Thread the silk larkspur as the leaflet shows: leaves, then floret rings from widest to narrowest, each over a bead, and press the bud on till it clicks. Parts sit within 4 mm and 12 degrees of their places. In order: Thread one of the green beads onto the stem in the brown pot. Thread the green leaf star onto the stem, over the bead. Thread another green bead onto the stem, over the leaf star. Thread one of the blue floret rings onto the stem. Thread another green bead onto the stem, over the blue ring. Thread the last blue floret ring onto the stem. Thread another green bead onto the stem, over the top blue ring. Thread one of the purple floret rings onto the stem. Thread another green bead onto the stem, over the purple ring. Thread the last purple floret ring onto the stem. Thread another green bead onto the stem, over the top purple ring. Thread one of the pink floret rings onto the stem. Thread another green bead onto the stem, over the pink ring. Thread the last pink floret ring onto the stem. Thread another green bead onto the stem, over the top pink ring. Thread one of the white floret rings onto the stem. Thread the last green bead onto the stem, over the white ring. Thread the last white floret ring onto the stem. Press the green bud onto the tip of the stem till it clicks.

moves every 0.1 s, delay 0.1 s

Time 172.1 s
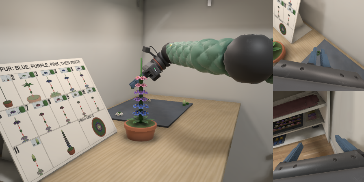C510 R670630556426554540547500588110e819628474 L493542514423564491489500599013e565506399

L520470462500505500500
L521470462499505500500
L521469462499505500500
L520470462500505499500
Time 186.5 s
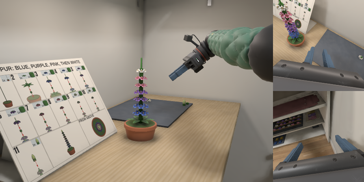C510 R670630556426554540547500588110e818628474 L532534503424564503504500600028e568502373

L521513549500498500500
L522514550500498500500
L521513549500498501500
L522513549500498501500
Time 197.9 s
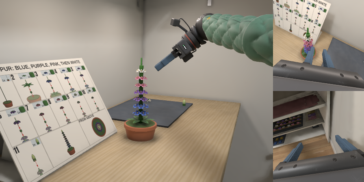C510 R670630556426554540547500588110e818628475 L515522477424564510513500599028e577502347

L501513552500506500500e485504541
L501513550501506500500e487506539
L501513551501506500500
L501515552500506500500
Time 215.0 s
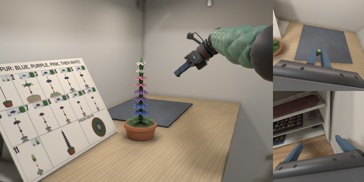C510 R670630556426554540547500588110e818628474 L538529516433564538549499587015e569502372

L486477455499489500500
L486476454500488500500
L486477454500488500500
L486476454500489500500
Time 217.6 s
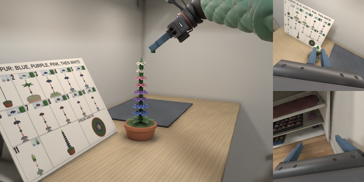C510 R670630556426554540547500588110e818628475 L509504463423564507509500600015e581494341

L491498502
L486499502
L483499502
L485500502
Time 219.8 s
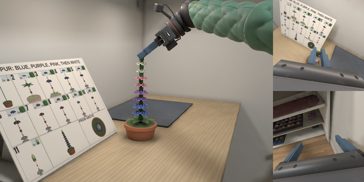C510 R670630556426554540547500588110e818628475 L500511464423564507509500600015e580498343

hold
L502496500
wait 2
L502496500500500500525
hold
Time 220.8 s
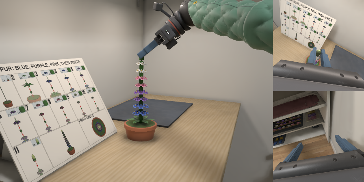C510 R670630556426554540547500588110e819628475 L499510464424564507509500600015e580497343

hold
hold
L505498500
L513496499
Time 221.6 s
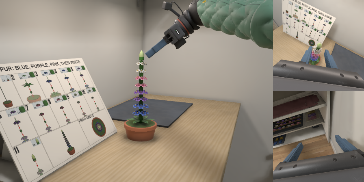C510 R670630556426554540547500588110e819628475 L508509463423564507509500600050e581496340

L539493497500500500538
L539492497499500500500
L534494498
L525495498
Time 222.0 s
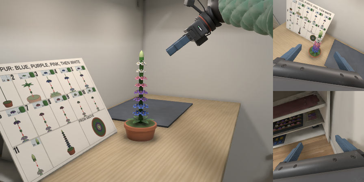C510 R670630556426554540547500588110e818628475 L525506462423564507510500600110e584495336

L516497499
hold
hold
hold
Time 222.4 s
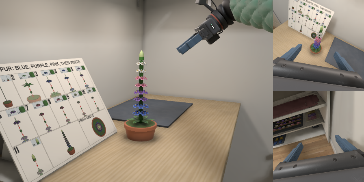C510 R670630556426554540547500588110e818628475 L532506461424564507509500600110e584494335

L493499501500500500460
L482501502500500500460
L471504504500500500460
L463506505500500500460
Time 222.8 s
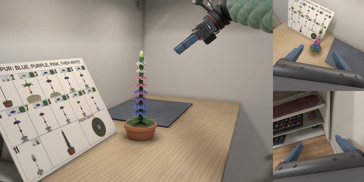C510 R670630556426554540547500588110e818628475 L528506461424564507509500600087e584495336

L460506504500500500466e495502509
L461504504
L466502504
L470502504
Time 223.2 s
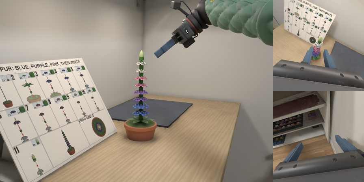C510 R670630556426554540547500588110e818628475 L511509463424565507509500600034e582496339

L477500503
L484499502
L493498501
hold
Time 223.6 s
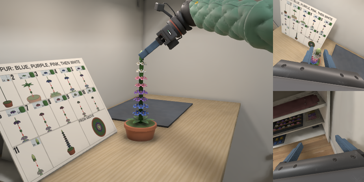C510 R670630556426554540547500588110e818628475 L500510464424565507509500600034e580497343

L501498501
L501498501500500501466
hold
L502498500500500500500
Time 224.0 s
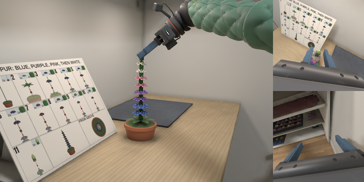C510 R670630556426554540547500588110e819628475 L499510464424564507509500600034e580497343

hold
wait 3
L501497501
L501496501
L501495500
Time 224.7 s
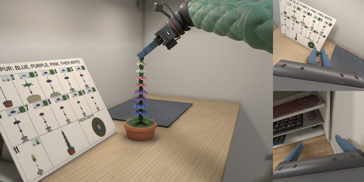C510 R670630556426554540547500588110e818628475 L499510464424564507509500600015e580497343

L502494500
L502493500
L502493501
hold
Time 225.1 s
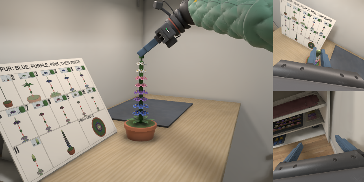C510 R670630556426554540547500588110e818628475 L500509464424564507509500600015e580496343

hold
L501498500
hold
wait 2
L502501500
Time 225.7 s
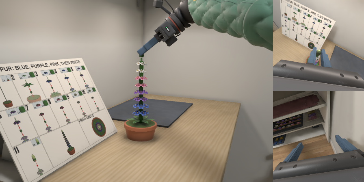C510 R670630556426554540547500588110e818628475 L499508464424564507509500600015e580496343

L502504500
L501505501
L501504501
L502503500
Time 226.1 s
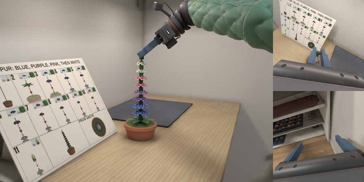C510 R670630556426554540547500588110e818628475 L499510464424564507509500600015e580497343

L502502500
L501502500
L501503500
hold
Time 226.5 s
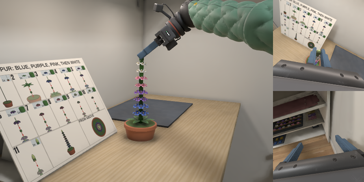C510 R670630556426554540547500588110e818628475 L499511464423564507509500600015e580497343

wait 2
L501501501
L502498500
hold
L502497500
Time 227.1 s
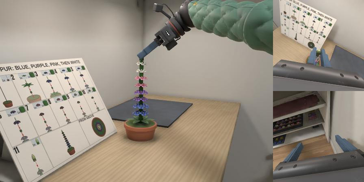C510 R670630556426554540547500588110e818628475 L499511464424564507509500600015e580497343

hold
hold
L502498501
hold
hold
L501498500500500500525
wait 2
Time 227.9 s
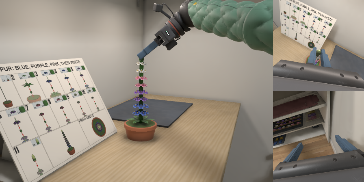C510 R670630556426554540547500588110e819628475 L499511464424564507509500600015e580497343

hold
hold
hold
L510497500e501497499
L520496499500500500540
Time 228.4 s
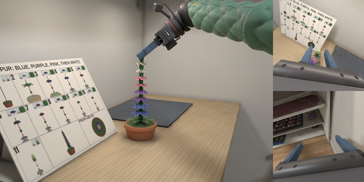C510 R670630556426554540547500588110e819628475 L499511464424564507509500600040e580497343

L530493497500500500540
L537493497500500500540
L539492497500500500540
L540493496500500500540
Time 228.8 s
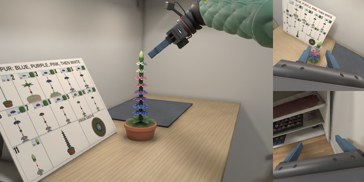C510 R670630556426554540547500588110e819628475 L510509463424564507509500600061e582496340

L540493497500500500529
L538493497e505494492
L529493498e503495496
L520495498e502498497
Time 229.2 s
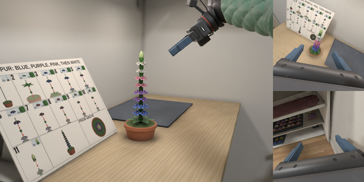C510 R670630556426554540547500588110e818628475 L527507462423564508510500600107e584495336

L511498499
hold
hold
hold
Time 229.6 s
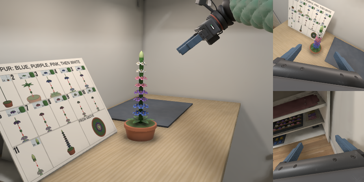C510 R670630556426554540547500588110e818628475 L532506461424564507509500600110e584494335

hold
hold
hold
hold
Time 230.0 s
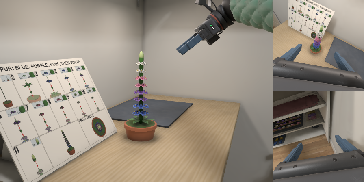C510 R670630556426554540547500588110e818628475 L532506461424564507509500600110e584494335

hold
hold
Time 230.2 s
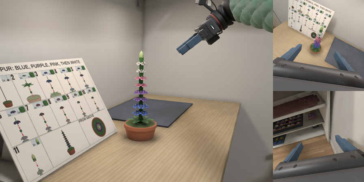C510 R670630556426554540547500588110e818628475 L532506461424564507509500600110e584494335

hold
hold
hold
hold
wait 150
done
